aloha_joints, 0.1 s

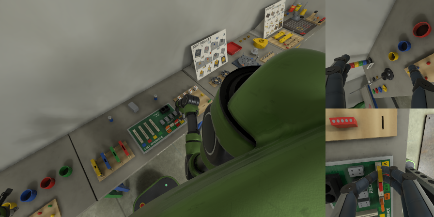R joints 39 -5 100 22 -70 137, 400 -439 62, -12 0 -99, -99 -2 12, 2, tips 0 -10 144, 12 10 146, -12 9 146. L joints 36 1 120 0 -109 0, 473 511 248, 63 47 -62, -50 -37 -78, 126, tips 0 75 145, 12 -74 147, -12 -74 147. Torso joints 775. Base. Head -37 57. Camera 88 -42 927, 43 -33 -84, -60 -80 0
[0.637, 0.011, 2.091, -0.001, -1.900, 0.003, 1.00, 0.000, 0.075, 0.145, 0.012, -0.074, 0.147, -0.012, -0.074, 0.147, 0.675, -0.082, 1.741, 0.388, -1.218, 2.393, 0.02, 0.000, -0.010, 0.144, 0.012, 0.010, 0.146, -0.012, 0.009, 0.146, 0.775, 0.000, 0.000, 0.000, -0.648, 0.999]

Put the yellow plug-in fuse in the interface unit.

[0.636, 0.011, 2.091, -0.002, -1.900, 0.003, 1.00, 0.000, 0.075, 0.145, 0.012, -0.074, 0.147, -0.012, -0.074, 0.147, 0.673, -0.080, 1.727, 0.389, -1.206, 2.389, 0.00, 0.000, 0.013, 0.131, 0.012, -0.012, 0.135, -0.012, -0.013, 0.134, 0.775, 0.000, 0.000, 0.000, -0.645, 1.000]
